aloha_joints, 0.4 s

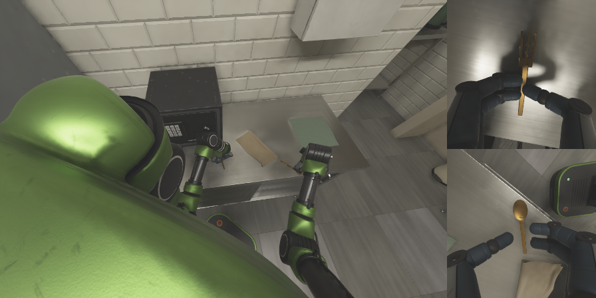R joints -19 15 100 -13 -78 -160, 585 -76 952, -2 0 -100, -100 4 2, 22, tips 0 -20 130, 12 19 131, -12 19 130. L joints 21 -15 125 31 -89 126, 383 285 902, -4 3 -100, 79 -62 -5, 0, tips 0 10 128, 12 -7 130, -12 -7 130. Torso joints 680. Camera 87 42 1670, 41 31 -86, 61 -80 0
[0.374, -0.263, 2.176, 0.544, -1.552, 2.194, 0.00, 0.000, 0.010, 0.128, 0.012, -0.007, 0.130, -0.012, -0.007, 0.130, -0.323, 0.261, 1.739, -0.231, -1.354, -2.801, 0.17, 0.000, -0.020, 0.130, 0.012, 0.019, 0.131, -0.012, 0.019, 0.130, 0.680]

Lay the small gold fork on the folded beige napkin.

[0.373, -0.245, 2.230, 0.545, -1.612, 2.231, 0.00, 0.000, 0.008, 0.128, 0.012, -0.006, 0.129, -0.012, -0.005, 0.130, -0.324, 0.260, 1.740, -0.231, -1.354, -2.801, 0.18, 0.000, -0.020, 0.130, 0.012, 0.019, 0.130, -0.012, 0.019, 0.130, 0.680]
